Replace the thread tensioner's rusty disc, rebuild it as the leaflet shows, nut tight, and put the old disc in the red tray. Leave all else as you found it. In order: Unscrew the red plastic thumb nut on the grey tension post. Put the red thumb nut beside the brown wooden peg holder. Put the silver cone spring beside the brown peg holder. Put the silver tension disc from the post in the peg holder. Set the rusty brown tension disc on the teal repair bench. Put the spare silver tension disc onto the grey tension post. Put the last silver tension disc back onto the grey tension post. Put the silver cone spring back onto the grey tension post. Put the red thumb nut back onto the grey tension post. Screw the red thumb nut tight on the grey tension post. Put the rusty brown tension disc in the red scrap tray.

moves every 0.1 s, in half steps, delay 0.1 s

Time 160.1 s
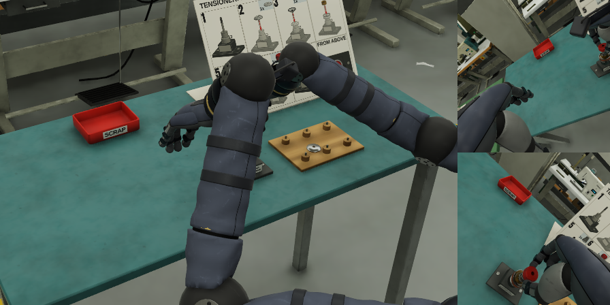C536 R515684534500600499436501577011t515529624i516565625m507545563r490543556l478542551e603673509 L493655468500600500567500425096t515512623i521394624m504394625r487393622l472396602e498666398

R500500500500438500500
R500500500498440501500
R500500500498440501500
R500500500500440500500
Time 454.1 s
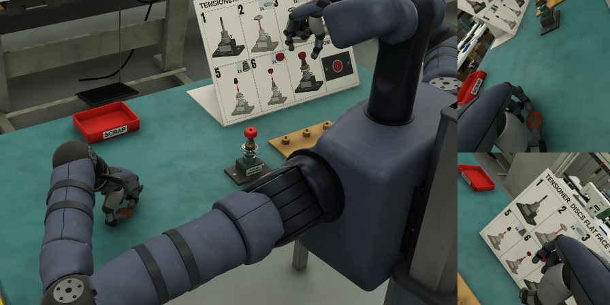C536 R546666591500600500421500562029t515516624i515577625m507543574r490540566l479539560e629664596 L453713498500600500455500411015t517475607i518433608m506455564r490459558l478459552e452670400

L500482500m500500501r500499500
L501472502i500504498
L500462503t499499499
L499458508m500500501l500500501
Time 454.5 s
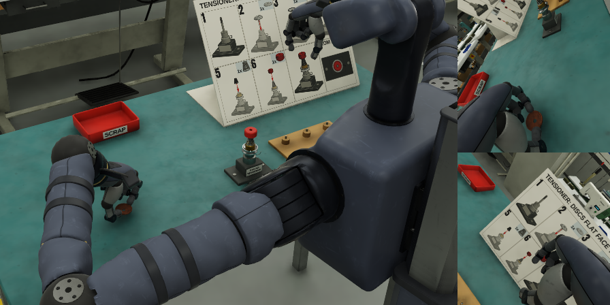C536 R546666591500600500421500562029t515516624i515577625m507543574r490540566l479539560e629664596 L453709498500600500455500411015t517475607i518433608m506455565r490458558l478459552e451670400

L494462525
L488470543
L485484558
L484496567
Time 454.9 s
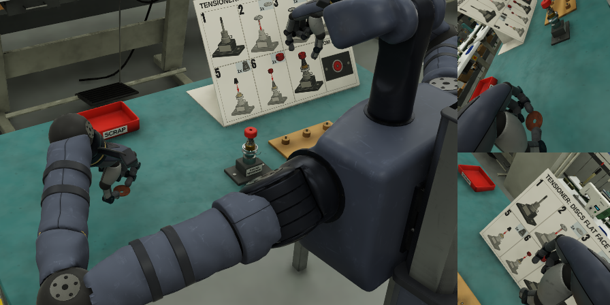C536 R546666591500600500421500562029t515516624i515577625m507543574r490540566l479539560e629664596 L451701503500600500455500411016t517475607i517434608m506455566r490458558l478459553e448674408

L482502571
L481500575
L479500579
L478498582
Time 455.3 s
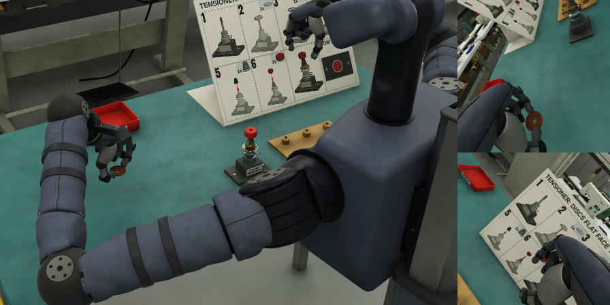C536 R546666591500600500421500562029t515516624i515577625m507543574r490540566l479539560e629664596 L447700519501600500455500411016t517475607i517434608m506455566r490458558l478459553e444681426

L478498582
L480500580
L480500580
L480498580
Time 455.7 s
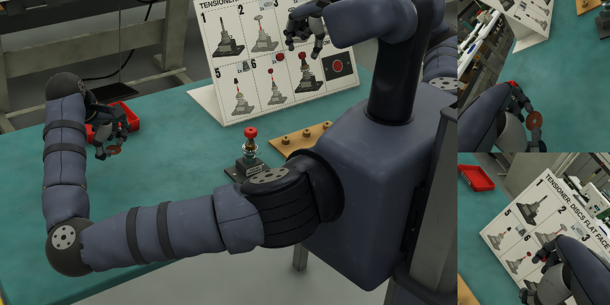C536 R546666591500600500422500562029t515516624i515577625m507543574r490540566l479539560e629663596 L443700537501600500455500411016t517475607i517434608m506455566r490458558l478459553e442682446

L479498579
L477500577e511478574
L479500573
L483498568
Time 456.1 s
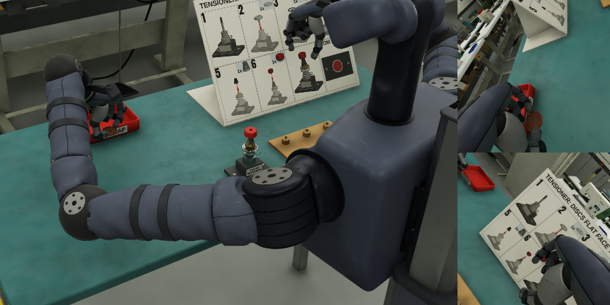C536 R546666591500600500421500562029t515516624i515577625m507543574r490540566l479539560e629663596 L438700555501600499455500411016t517475607i517434608m506455566r490458558l478459553e444679464

L485496564
L484498559
L484502554
L486506547
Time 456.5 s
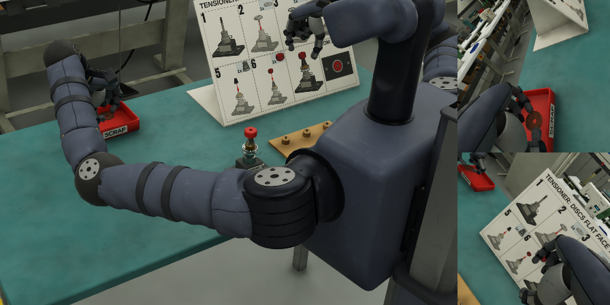C536 R546666591500600500421500562029t515516624i515577625m507543574r490540566l479539560e629663596 L435700569501600500455500411016t517475607i517434608m506455566r490458558l478459553e449674479

L491514530
L496522514
L498520504
L501512502
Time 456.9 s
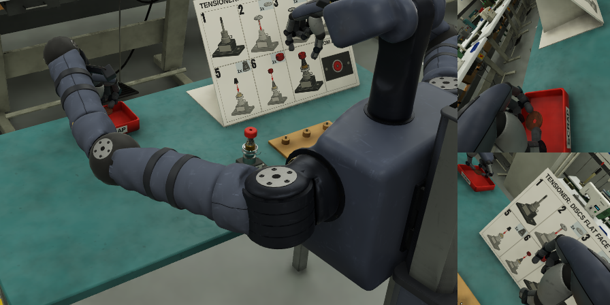C536 R546666591500600500421500562029t515516624i515577625m507543574r490540566l479539560e629663596 L433703576500600500455500411016t517475607i517434608m506455566r490458558l478459553e453671487

hold
L500500500
L499500498
hold
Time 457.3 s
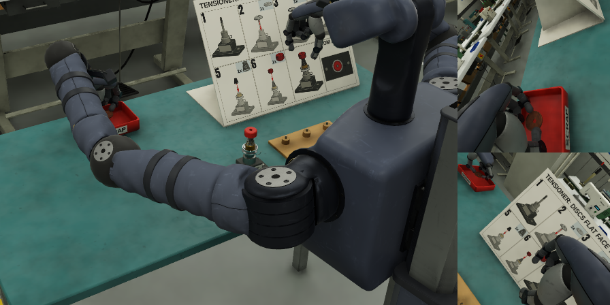C536 R546666591500600500421500562029t515516624i515577625m507543574r490540566l479539560e629663596 L433705576500600500455500411016t517475607i517434608m506455566r490458558l478459553e454672487

hold
L501504502
L503508500
L502510499
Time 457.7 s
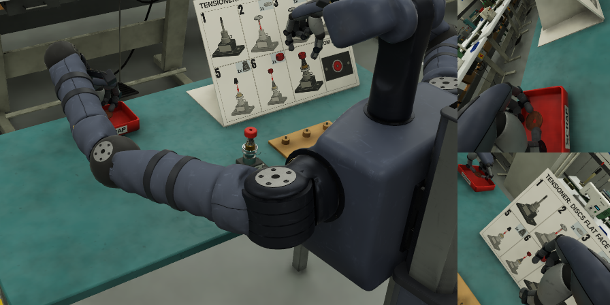C536 R546666591500600500421500562029t515516624i515577625m507543574r490540566l479539560e629663596 L433705576500600500455500411016t517475607i517434608m506455566r490458558l478459553e454672487

L499510498
L500510500
L500510500
L500510500
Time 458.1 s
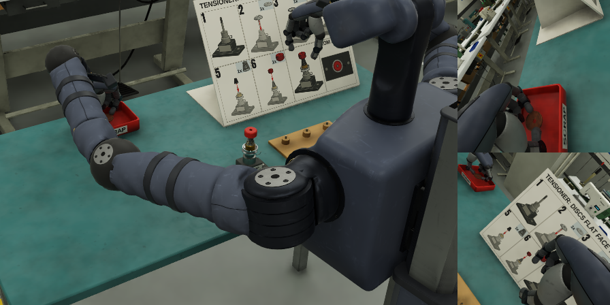C536 R546666591500600500421500562029t515516624i515577625m507543574r490540566l479539560e629663596 L433707576500600500455500411016t517475607i517434608m506455566r490458558l478459553e454673487

L500510500
L500510500
L500510500
L500510500
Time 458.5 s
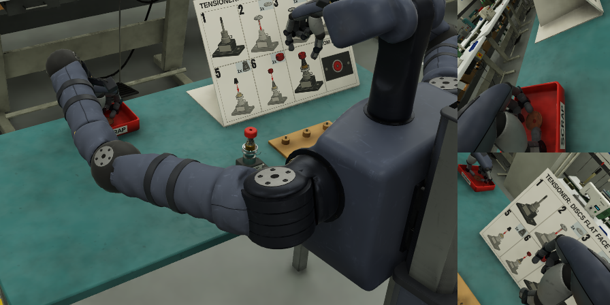C536 R546666591500600500421500562029t515516624i515577625m507543574r490540566l479539560e629663596 L433710576500600500455500411016t517475607i517434608m506455566r490458558l478459553e454675487

L500508500
hold
L502502499
hold
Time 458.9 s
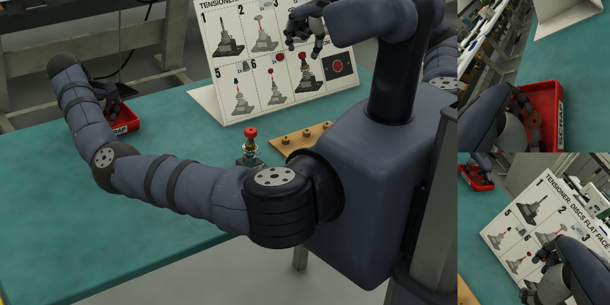C536 R546666591500600500421500562029t515516624i515577625m507543574r490540566l479539560e629663596 L433711576500600500455500411016t517475607i517434608m506455566r490458558l478459553e454675487

L499500498
Lt500499499i501503499r500500501
Li500501500r500500501
Lt500501500i500499500r500500499
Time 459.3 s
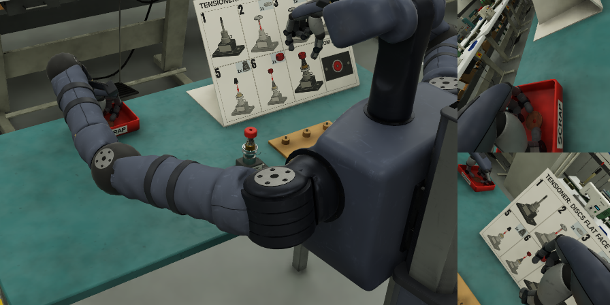C536 R546666591500600500421500562029t515516624i515577625m507543574r490540566l479539560e629663596 L433711576500600500455500411016t517475607i517434608m506455566r490458558l478459553e454676487

Lt500503500i500498500r500500499
Lt499504501i499496500
Lt499506500i499492500m500500502r500500502l500500501
Lm500501505r500502503l501502503
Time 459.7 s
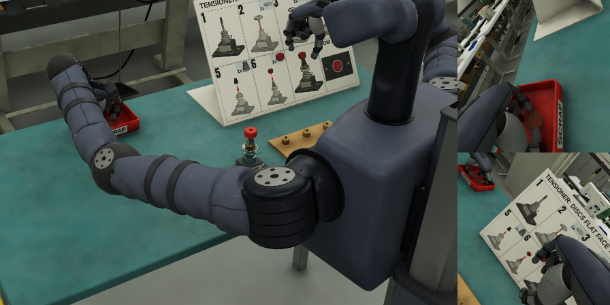C536 R546666591500600500421500562029t515516624i515577625m507543574r490540566l479539560e629663596 L433711576500600500455500411019t517478607i517431608m506455566r490458558l478459553e454676487

Lm500500506r500502504
Lm500501505r500502504l501501503
Lm500500504
Lr500500502l500500502
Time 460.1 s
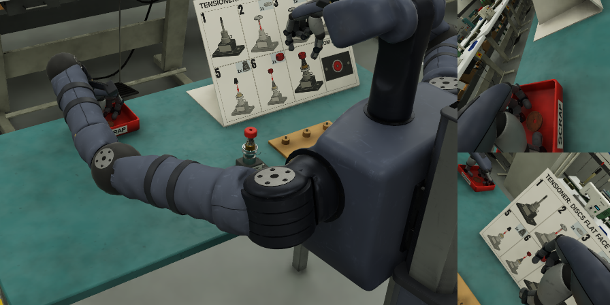C536 R546666591500600500421500562029t515516624i515577625m507543574r490540566l479539560e629663596 L433711576500600500455500411027t516482607i516425608m506456572r490460562l479461556e454676487

Lr500500502l500500502
hold
Lr500500502
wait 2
L500494500
L500486500
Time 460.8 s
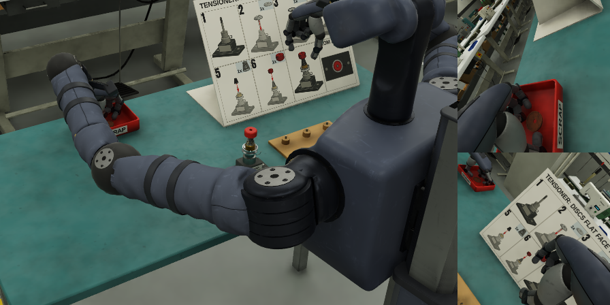C536 R546666591500600500421500562029t515516624i515577625m507543574r490540566l479539560e629663596 L433711576500600500455500411027t516482607i516425608m506456574r490460566l479461559e454676487

L500472500
L500458500
L500446500
L502438496500498500500
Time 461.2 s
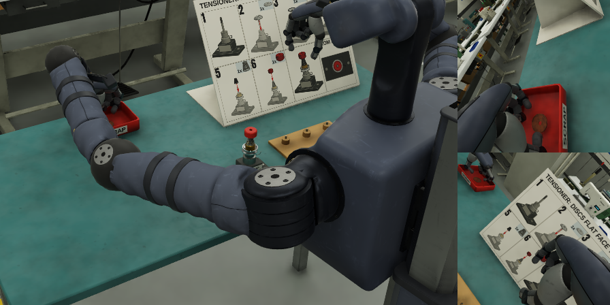C536 R546666591500600500421500562029t515516624i515577625m507543574r490540566l479539560e629663596 L433706576500600500455500411027t516482607i516425608m506456574r490460566l479461559e454673487

L502432483500490500500
L504432466500482500500e471486454
L507442448500476500500e463498432
L509454431500472500500e463510419
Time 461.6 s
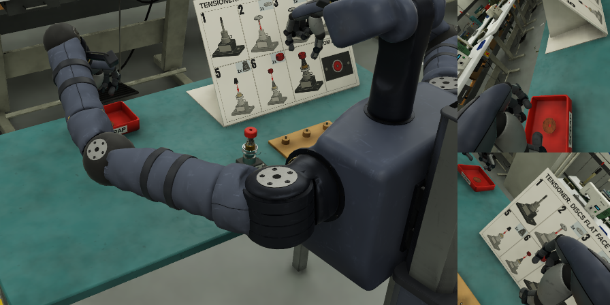C536 R546666591500600499421500562029t515516624i515577625m507543574r490540566l479539560e629663596 L433691573500600500462500408027t516482607i516424608m506456574r490460566l479461559e450668483

L510462423499472498500e468510415
L510462420499472498500
L510464417499472498500
L510464417499472498500
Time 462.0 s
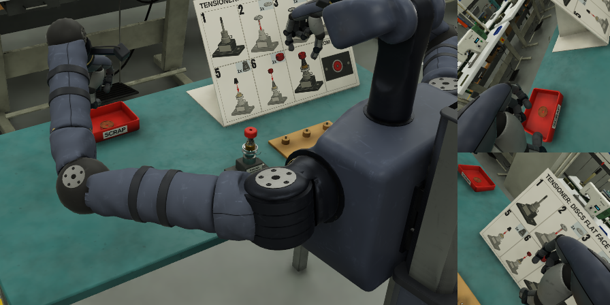C536 R546666591500600499421500562029t515516624i515577625m507543574r490540566l479539560e629664596 L435682557499600500483500402027t516482607i516424608m506456574r490460566l479461559e443670464

L510468420499472498500
L509472426499474498500
L509474434499478498500
L508476443499480498500
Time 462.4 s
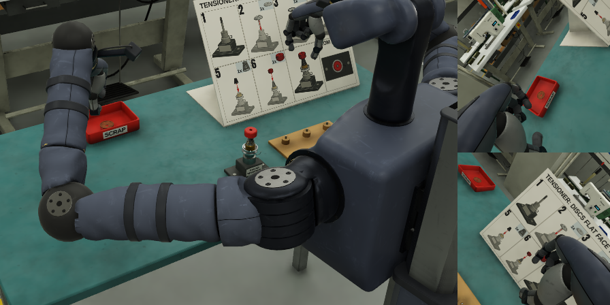C536 R546666591500600499421500562029t515516624i515577625m507543574r490540566l479539560e629664596 L437675539500600500504500400027t516482607i516424608m506456574r490460566l479461559e440669448

L505480452500482500500
L504482461500486500500
L503488472499490498500
L502492483
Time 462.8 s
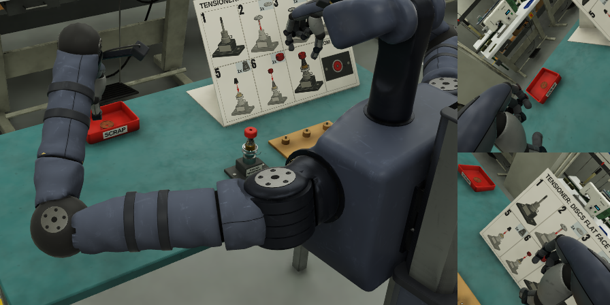C536 R546666591500600500421500562029t515516624i515577625m507543574r490540566l479539560e629664596 L439670528500600500517501402027t516482607i516424608m506456574r490460566l479461559e440667438

L501496494500498500500
L499498498
hold
hold
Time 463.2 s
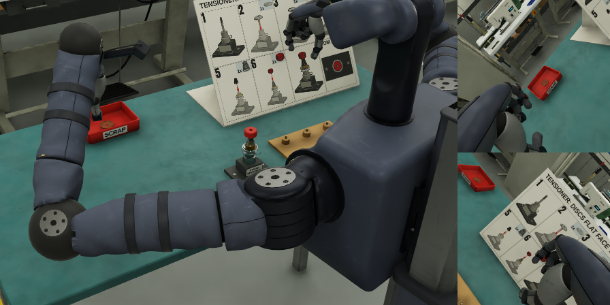C536 R546666591500600500421500562029t515516624i515577625m507543574r490540566l479539560e629664596 L439669526500600500520500402027t516482607i516424608m506456574r490460566l479461559e440667437

hold
hold
hold
hold
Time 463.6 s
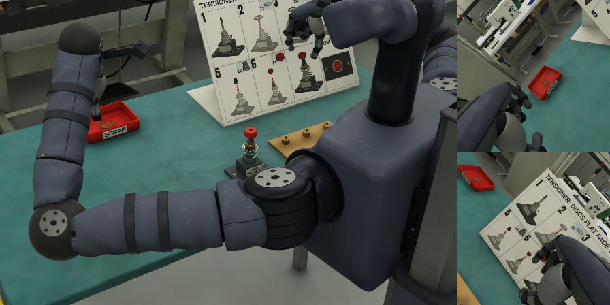C536 R546666591500600500421500562029t515516624i515577625m507543574r490540566l479539560e629664596 L439669526500600500520500402027t516482607i516424608m506456574r490460566l479461559e440667437

hold
hold
hold
hold
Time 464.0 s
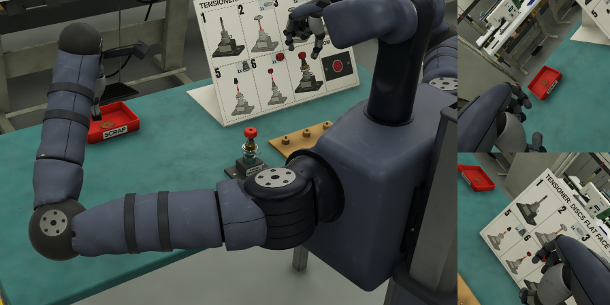C536 R546666591500600500421500562029t515516624i515577625m507543574r490540566l479539560e629664596 L439669526500600500520500402027t516482607i516424608m506456574r490460566l479461559e440667437

done
